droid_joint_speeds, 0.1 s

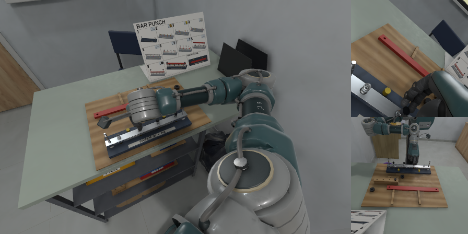R joints 53 70 -61 136 40 -88 81, 447 -233 883, 2 -1 -100, 94 -34 2, 10, tips 15 33 124, 24 59 125, 6 57 125, -10 43 56, -22 42 51. Torso joints 631. Base. Camera 104 -62 1349, 43 -48 -76, -75 -67 0

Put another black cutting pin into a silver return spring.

[0.01, -0.01, 0.01, 0.02, 0.01, -0.04, 0.01, 0.80, -0.001, -0.052, 0.001, 0.001, 0.060, 0.002, 0.000, 0.054, 0.000, 0.002, -0.013, 0.012, 0.000, 0.000, 0.000, 0.000, 0.000, 0.000, 0.00]
